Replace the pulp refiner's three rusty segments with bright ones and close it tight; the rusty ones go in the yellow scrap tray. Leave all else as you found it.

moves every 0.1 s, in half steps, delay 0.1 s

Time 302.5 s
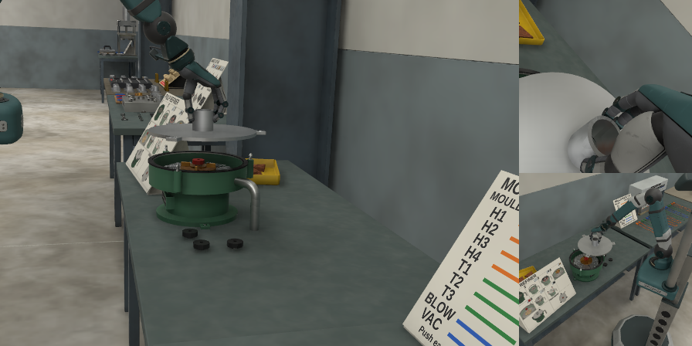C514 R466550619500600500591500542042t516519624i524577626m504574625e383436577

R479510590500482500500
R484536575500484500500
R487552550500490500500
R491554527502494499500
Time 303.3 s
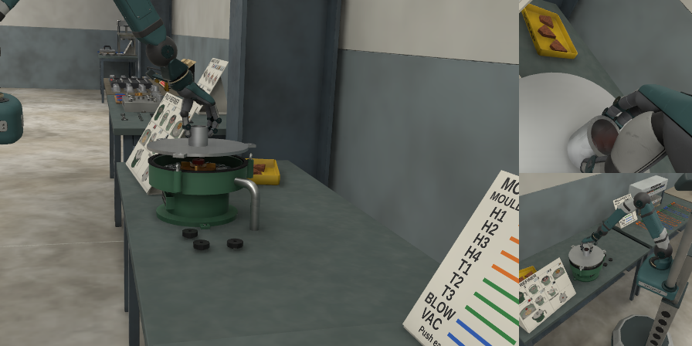C514 R462565638500600499584500554042t516519624i524577626m505574625e392444589

hold
hold
R499494498503504501500
R501498497503506501500
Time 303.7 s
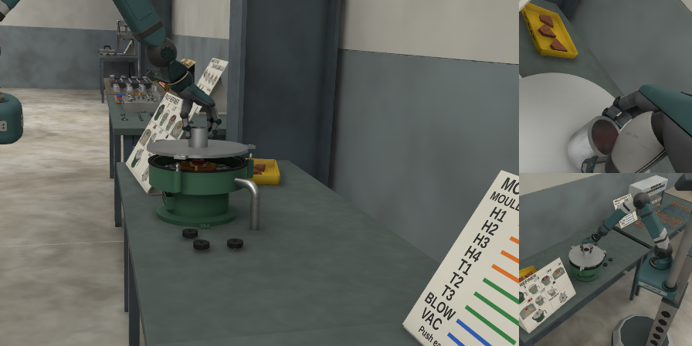C514 R462565638500600500584500554042t515519624i524577626m505574625e392444589

R500502496505508502500
R503502497505508502500
R503500497
R504498500
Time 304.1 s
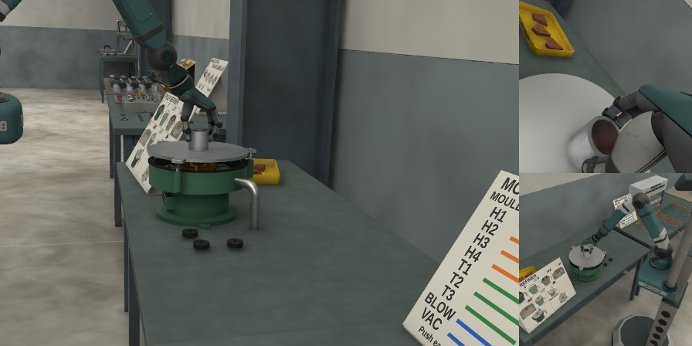C514 R462567638498600503587500549042t515519624i524577626m505574625e393445590

R499496503
R495496504
R494494500
R494496496
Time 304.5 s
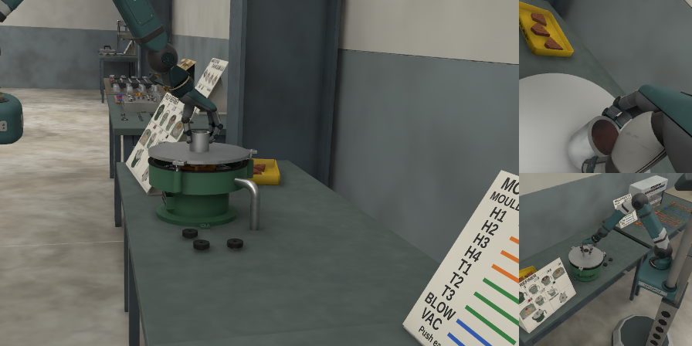C514 R462568638498600503587500549042t515519624i524577626m505574625e394446590

R497496493
R500496494
R503498497
R504500500
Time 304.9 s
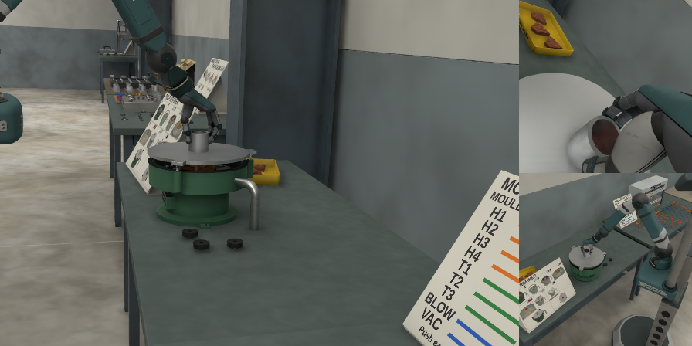C514 R462568637499600503587500549042t515519624i525577626m505574625e394446590

R503500503
R500498504
R494496502
R494500500
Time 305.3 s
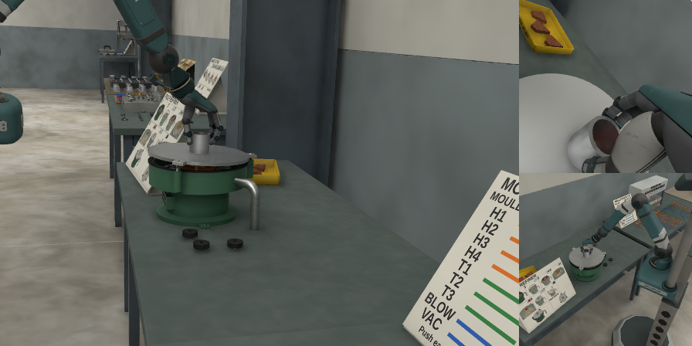C514 R463569637498600502587501549042t514519624i524577626m505574626e395446590

R496504500
R496508500
hold
Rt505543483i497473493m500477492
